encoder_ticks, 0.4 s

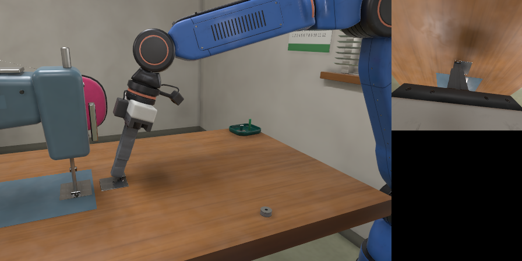R joints -74 20 87 7 54 -19, 469 711 20, 0 34 -94, -100 0 0, 0. Camera -123 775 299, 88 -37 -30, -39 -92 2
1207,2270,3038,2124,2666,1833,0

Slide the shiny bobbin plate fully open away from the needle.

1216,2231,3096,2129,2649,1820,0
